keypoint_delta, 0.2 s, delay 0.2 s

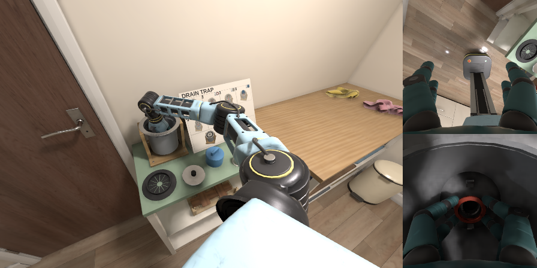R -187 497 522, 4 99 13, 94 0 -34, 35, tips 19 -25 130, 19 27 131, -19 27 131, -19 -26 131. L -402 234 51, 0 100 0, 57 0 82, 112, tips 19 66 131, 19 -66 131, -19 -66 131, -19 66 131. Base. Head -56 41. Camera 565, 0 66 75, 100 0 0

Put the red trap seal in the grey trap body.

R500516499514499494486499504t500508498i500489497m500487497r500511497 L500500500500500500500500500 B500500500
